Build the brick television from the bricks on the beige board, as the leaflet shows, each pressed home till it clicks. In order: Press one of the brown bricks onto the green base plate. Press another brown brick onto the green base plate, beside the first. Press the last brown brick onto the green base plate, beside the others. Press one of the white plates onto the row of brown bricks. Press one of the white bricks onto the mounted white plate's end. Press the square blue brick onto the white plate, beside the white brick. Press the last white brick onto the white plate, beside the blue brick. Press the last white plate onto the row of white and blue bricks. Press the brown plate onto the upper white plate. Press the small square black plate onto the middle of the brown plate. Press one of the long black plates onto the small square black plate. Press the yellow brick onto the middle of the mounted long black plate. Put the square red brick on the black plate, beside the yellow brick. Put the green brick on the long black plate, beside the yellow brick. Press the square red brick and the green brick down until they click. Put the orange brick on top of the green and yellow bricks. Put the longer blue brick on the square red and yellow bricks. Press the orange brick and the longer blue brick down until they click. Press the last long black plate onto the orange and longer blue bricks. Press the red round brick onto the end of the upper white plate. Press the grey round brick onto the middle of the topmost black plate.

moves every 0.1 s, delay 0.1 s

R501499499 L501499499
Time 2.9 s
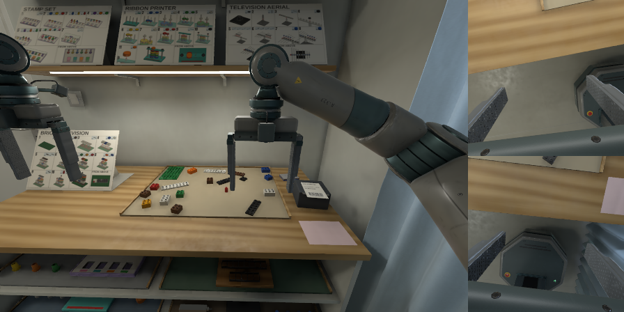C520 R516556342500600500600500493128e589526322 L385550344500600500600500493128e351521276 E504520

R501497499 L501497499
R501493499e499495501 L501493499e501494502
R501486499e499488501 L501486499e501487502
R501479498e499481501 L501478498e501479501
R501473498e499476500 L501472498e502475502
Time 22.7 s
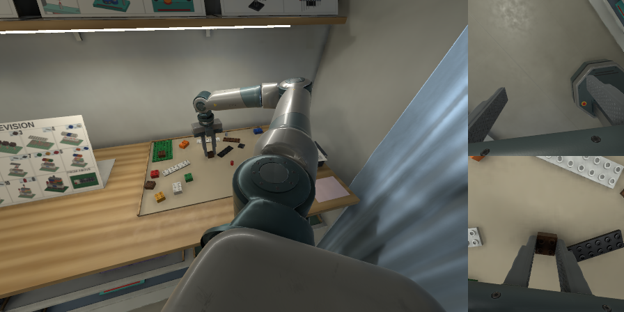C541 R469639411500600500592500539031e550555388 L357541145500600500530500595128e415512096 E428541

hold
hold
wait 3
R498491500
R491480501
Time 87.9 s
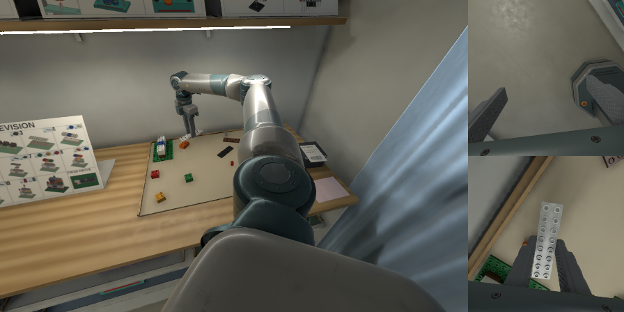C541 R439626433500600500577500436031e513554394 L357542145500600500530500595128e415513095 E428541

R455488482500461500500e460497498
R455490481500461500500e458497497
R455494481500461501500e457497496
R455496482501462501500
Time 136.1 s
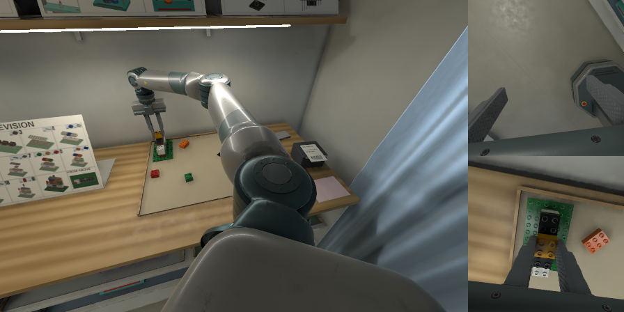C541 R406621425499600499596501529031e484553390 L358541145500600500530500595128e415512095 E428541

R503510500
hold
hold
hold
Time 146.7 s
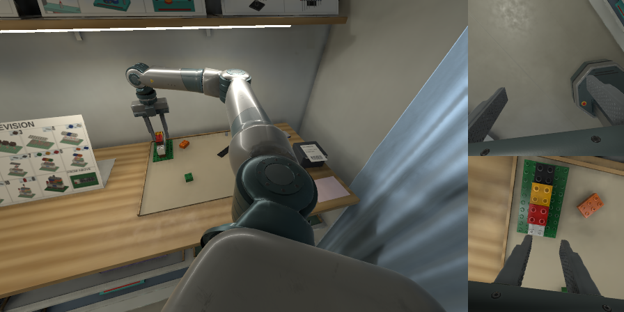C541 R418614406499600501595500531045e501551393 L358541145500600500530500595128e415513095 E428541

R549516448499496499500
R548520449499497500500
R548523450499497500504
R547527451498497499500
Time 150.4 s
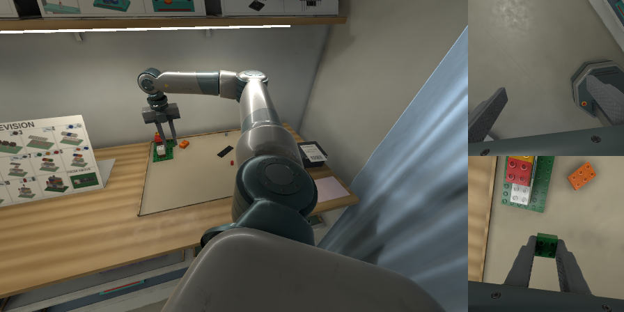C541 R428614401500600499594500535031e512551394 L357541145500600500530500595128e415512095 E428541

R458489555502503500500e440492493
R459493554502503500500e438490489
R464498548502503501500e439494488
R470502540
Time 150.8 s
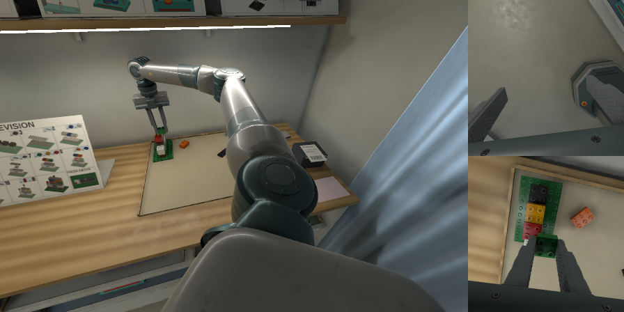C541 R413610420501600498595500531031e493549392 L357541145500600500530500595128e415513095 E428541

R479506529
R486509519502501500500
R493509510
R498507504
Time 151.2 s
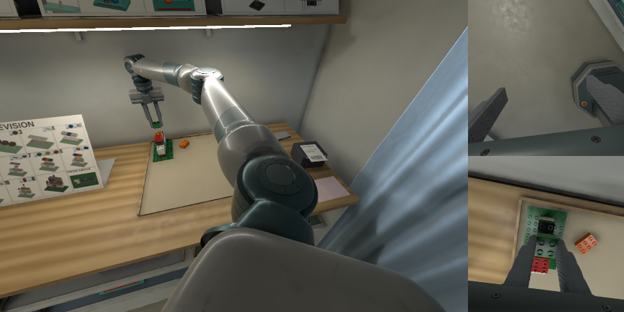C541 R404612432500600499596500529031e476549387 L358541145500600500530500595128e415512095 E428541

R500504501
hold
R501500500
hold
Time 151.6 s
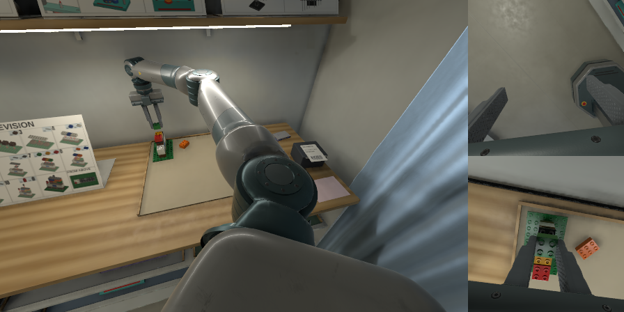C541 R404614432500600500596500529031e476549387 L358541145500600500530500595128e415512095 E428541

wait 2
R501507499500500501500
R501515499
R502519499
R502515499
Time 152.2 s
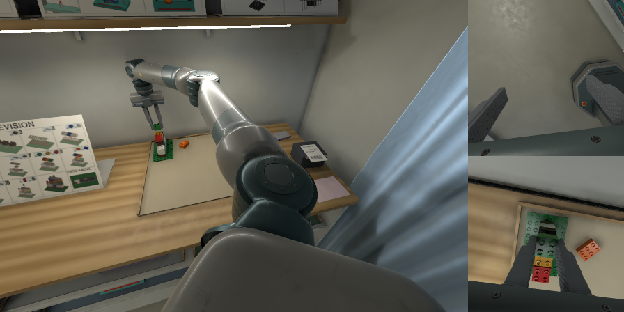C541 R403617432500600500596500529031e476551387 L358541145500600500530500595128e415512095 E428541

R501509499
R501504499
R501502499
R501502499
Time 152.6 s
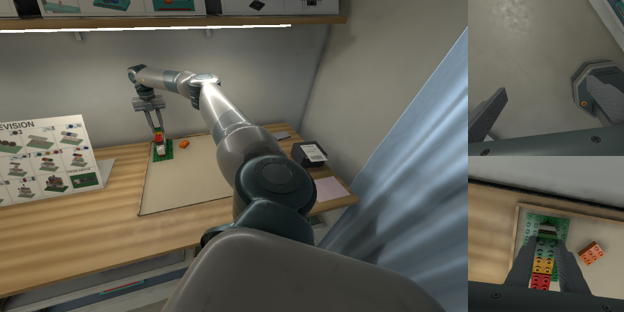C541 R404621432500600500596500529031e477552387 L358541145500600500530500595128e415512095 E428541

R501502499
R501502499
hold
hold
R501500499
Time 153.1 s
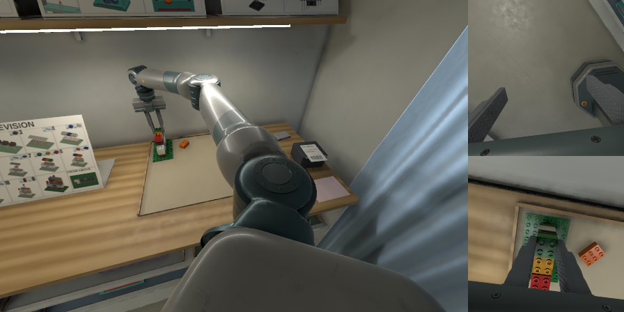C541 R403621432499600500596501529031e476553388 L358541145500600500530500595128e415512096 E428541

R501499499500500500515
R501499499500500500511
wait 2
R501497499
R501490499
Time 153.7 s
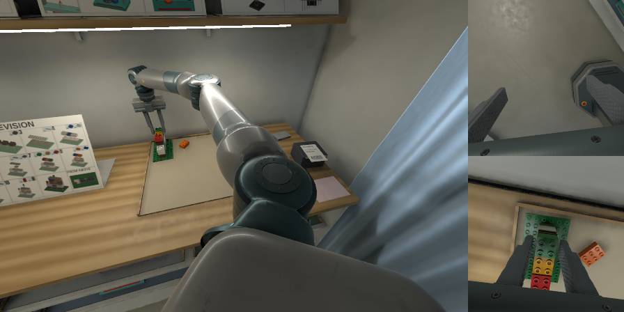C541 R404621432500600500596500529042e477553387 L358541145500600500530500595128e415512095 E428541

R501483499
R501480499
R501481499500502500503
R501486498500513500500
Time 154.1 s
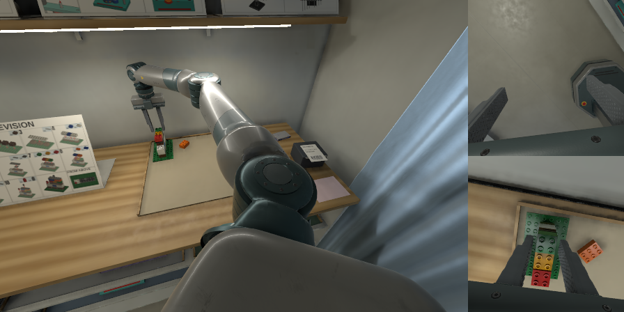C541 R404616432499600500596501529042e477550387 L358541145500600500530500595128e415512095 E428541

R502491495500527499504
R504496492500542499500
R504497491500551500503
R504498490500558500500
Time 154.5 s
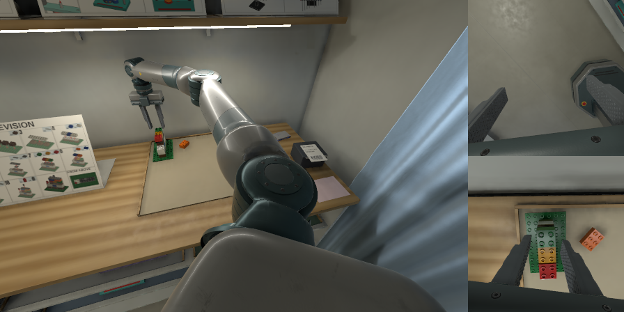C541 R404614431500600500600500495051e479550388 L358541145500600500530500595128e415512095 E428541

R504499489500561500500
R504500488500562500500e507498502
R504501489500560500500
R503501490500553501500
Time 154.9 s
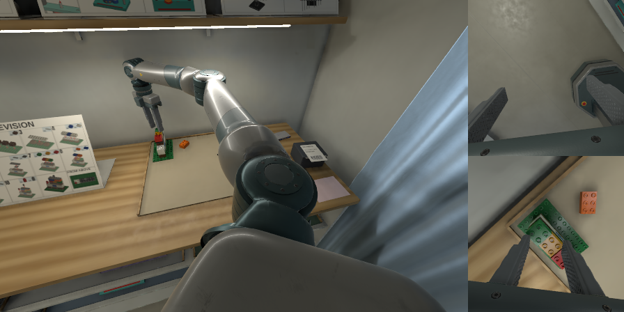C541 R405614428500600500578500437051e481550389 L358541145500600500530500595128e415512095 E428541

R503502492500544501505
R503503495500528501500
R502504497500514500500
R501504498499504500497
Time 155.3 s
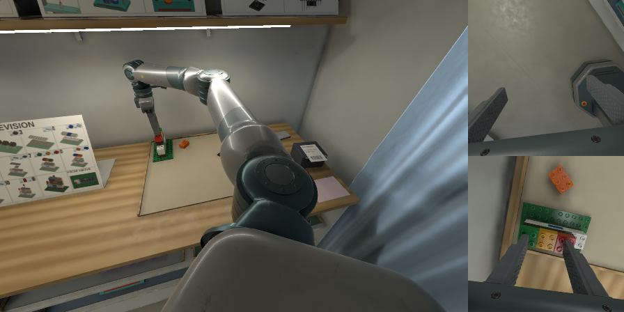C541 R406615425500600501531501405056e484550390 L358541145500600500530500595128e415513095 E428541

R501505499
R502508500
R502511500500500499500
R503515500
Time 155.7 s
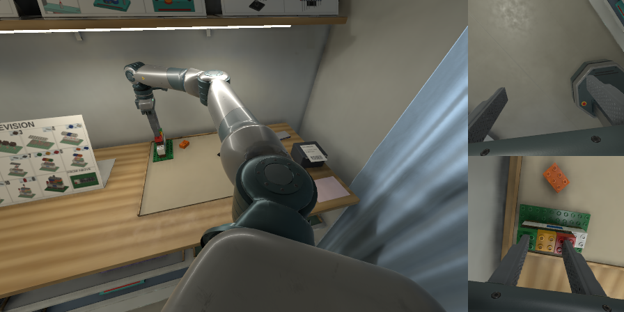C541 R406616425499600500529500404053e484551390 L358541145500600500530500595128e415513096 E428541

R504518501
hold
R504516501
hold
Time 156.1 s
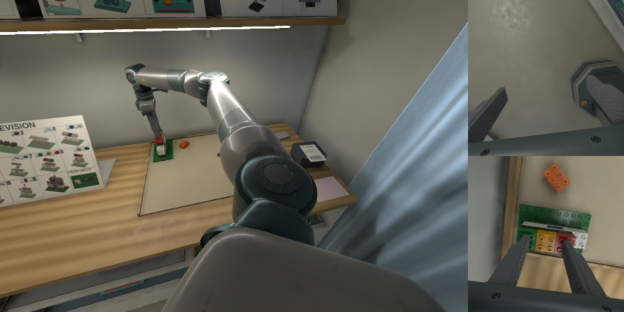C541 R405617426500600500529500404053e483551391 L357542145500600500530500595128e415513096 E428541

hold
R502506500
R502496499500499500503
R505487500500496500503
R511478502500491501493
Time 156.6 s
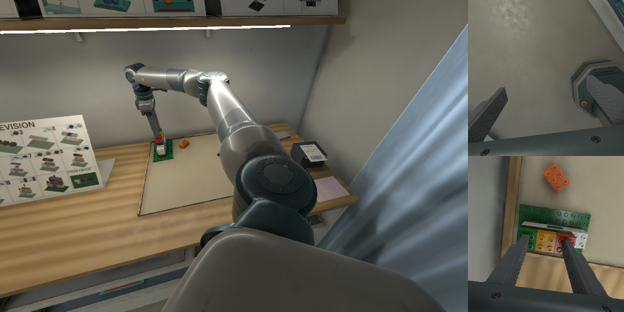C541 R406617425500600500529500404056e483551390 L357541145500600500530500595128e415512096 E428541

R524479504500479500500
R537490507500468500497
R545508510500460499500
R547523512500458500500
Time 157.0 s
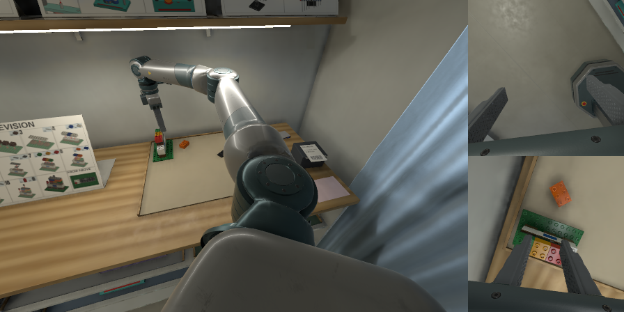C541 R416612427500600501559501419046e494550392 L358541145500600500530500595128e415512096 E428541

R545538512500458500500
R542547510500462500500
R531547506499472499500
R519540503499484500500
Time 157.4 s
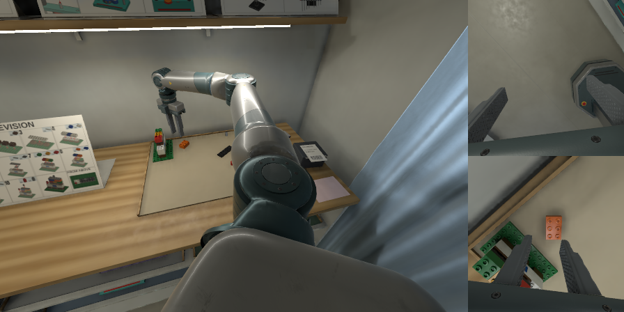C541 R429625431500600501587501450046e505554394 L357541145500600500530500595128e415512095 E428541

R507524501500493500500
R503511500
hold
hold
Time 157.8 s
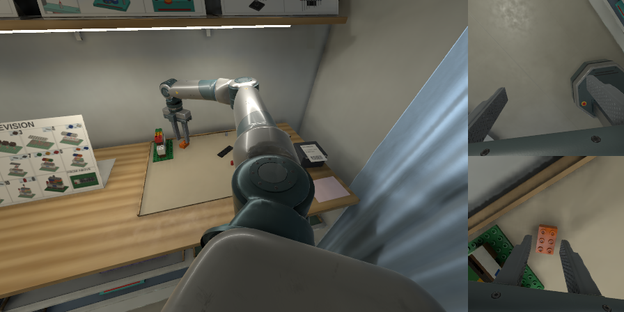C541 R432634431500600500591500459046e509557394 L357541145500600500530500595128e415512095 E428541

hold
R500510500e495500500
R500520499
R500522499
R500516499
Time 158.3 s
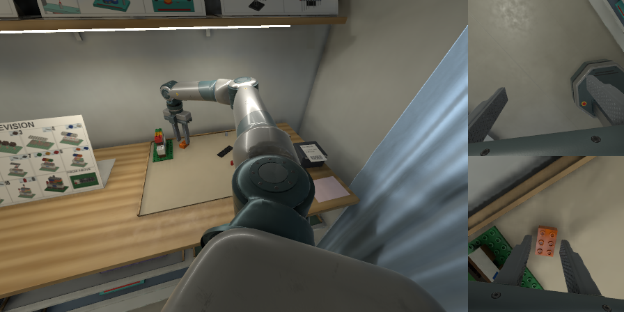C541 R432637432500600500591500459046e508557394 L357541145500600500530500595128e415512095 E428541

R501508499
R501503499500500500460
R501501499500500500460
R501501499500500500466
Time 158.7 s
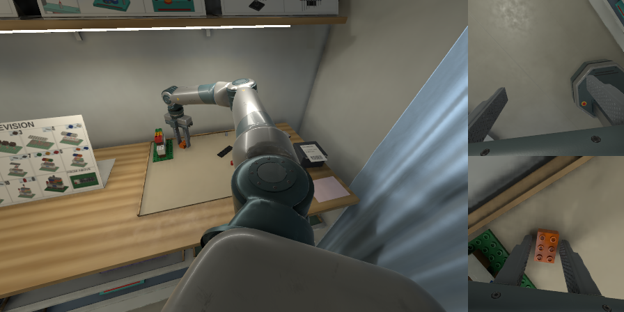C541 R432641431500600500591500459034e507558394 L357541145500600500530500595128e415512095 E428541

hold
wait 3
R500491499
R499479499500499500500
R492459499500494500500
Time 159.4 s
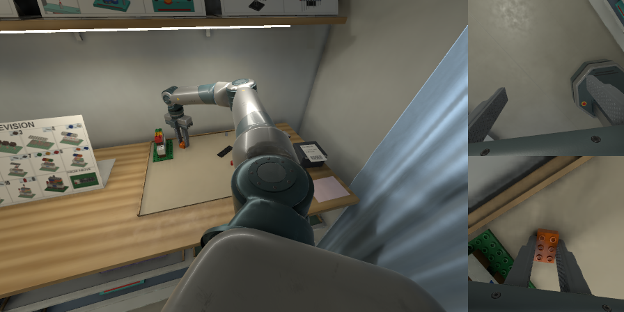C541 R432640431500600500591500459031e507558394 L357541145500600500530500595128e415512095 E428541

R485445499500488500500
R473439498500480500500
R464443498500474500500
R456452498500468500500
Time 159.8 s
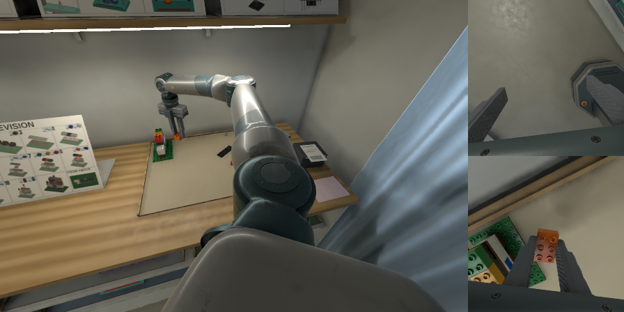C541 R427625431500600500596500471031e504554394 L357541145500600500530500595128e415512095 E428541

R453463498501465499500
R456476498501467500500e446488488
R463489498501472500500e452491488
R474501499501480500500
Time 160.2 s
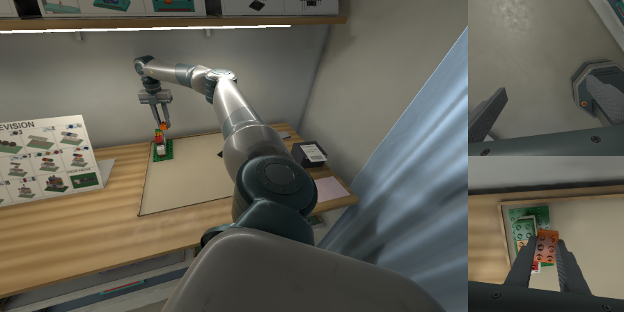C541 R410611431500600499599500514031e483549389 L358541145500600500530500595128e415512095 E428541

R484508499501487500500
R493510500
R498507500
R500503499500499501500
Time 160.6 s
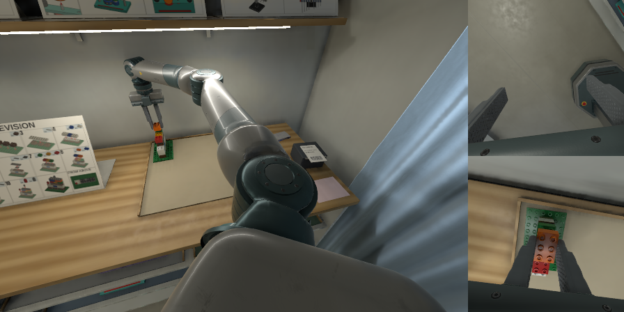C541 R404614431501600500596499529031e478550388 L358542145500600500530500595128e415513095 E428541

R500501499
hold
hold
R501499499
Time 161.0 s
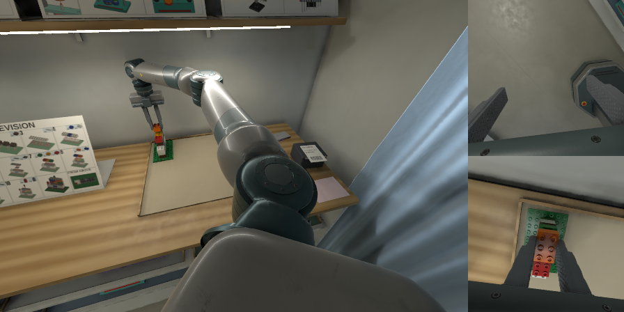C541 R404615431500600500596500529031e478550388 L358542145500600500530500595128e415513095 E428541

hold
hold
R501502499
R501504499
R501505499
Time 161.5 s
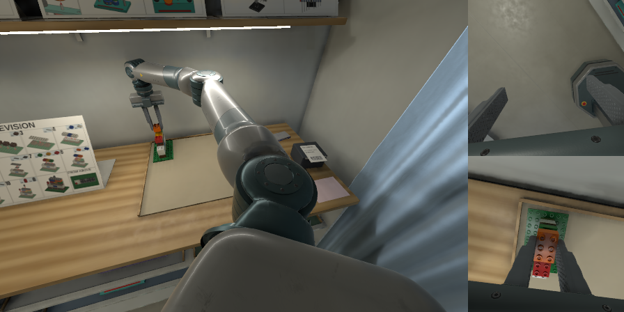C541 R404615431500600500596500529031e478550388 L358542145500600500530500595128e415513095 E428541

R501504499
hold
R501502499
R502502500
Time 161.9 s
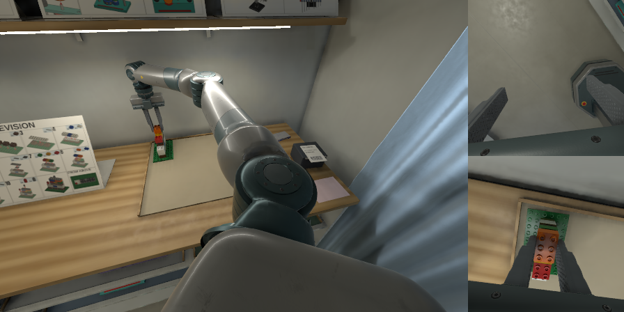C541 R404617430500600500596500529031e478551388 L358542145500600500530500595128e415513095 E428541

R502502500
R502502500
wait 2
R501500499
R501499499500500500515
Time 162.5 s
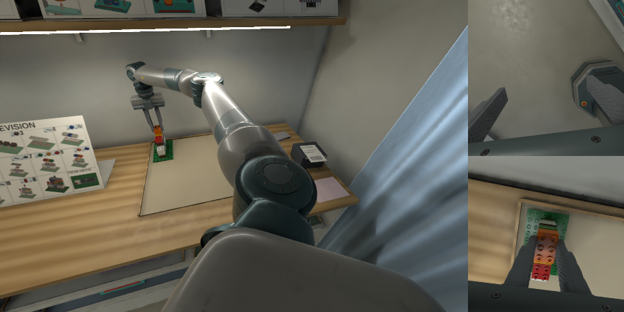C541 R404617431499600500596500529031e479551388 L358542145500600500530500595128e415513095 E428541

R501499499500500500511
hold
hold
R501496499
R501486499
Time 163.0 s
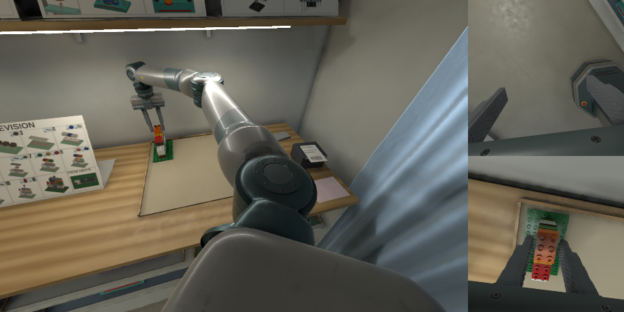C541 R404617430500600500596500529042e479551388 L358542145500600500530500595128e415513095 E428541

R505475500500501500500
R524468501500507500500
R548469502500515500504
R569478504500522500500
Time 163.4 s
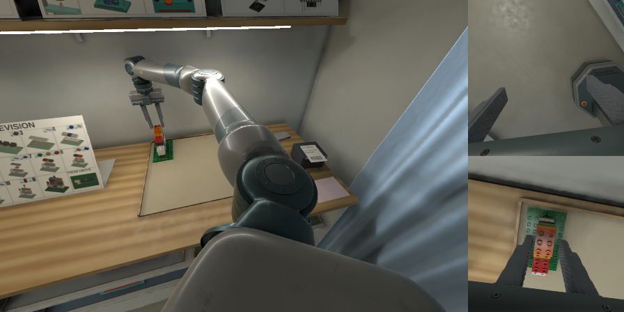C541 R408609431500600500597500525042e487548390 L358542145500600500530500595128e416513095 E428541

R578488504499524500500
R580497505499525500497
R580502506499526500500
R580505508499526500500
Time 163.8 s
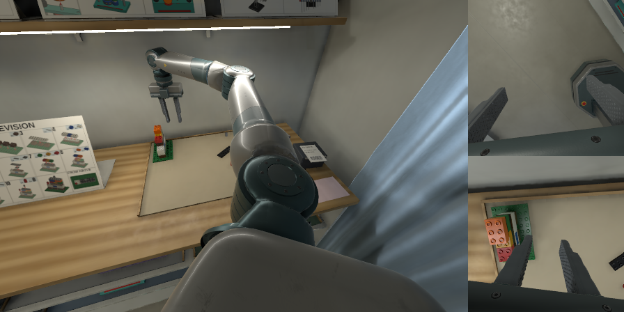C541 R430605432499600501600501501043e506549393 L358542145500600500530500595128e415513095 E428541

R580507510499526499500
R579508513499526499500
R578510515499526499500
R577511517499526500505e553510488
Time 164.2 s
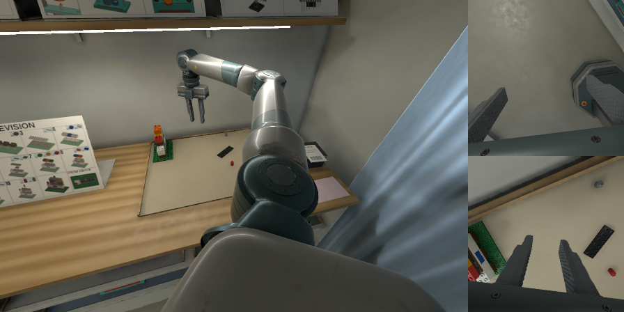C541 R461608437500600501594500466043e535553392 L357542145500600500530500595128e415513095 E428541

R576512519500525500500e548510487
R576514521500525500500e543511486 Le499502501
R575515523500525500500e538510486
R573517525500525500500
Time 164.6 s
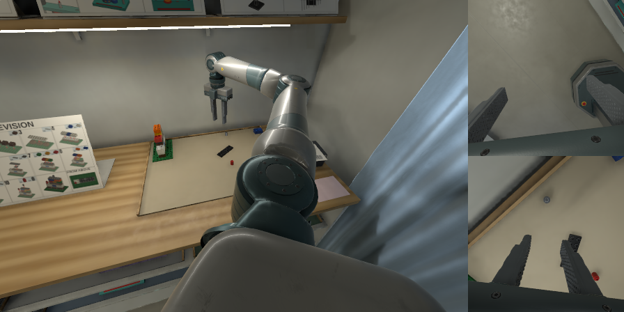C541 R487612444500600500579500439048e552555387 L357541145500600500530500595128e415512096 E428541

R572519527500525499500
R571520529500525499500
R570522530500525499503
R568527530501524500500e508504497
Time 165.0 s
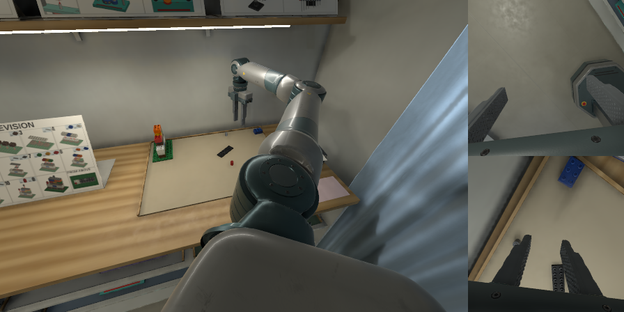C541 R509618452500600499560500420048e558557384 L357541145500600500530500595128e414513096 E428541

R564531529501522499495e501504499
R549531523501517500500e497504501
R533527515501511499500e495505501
R516518507e496503502
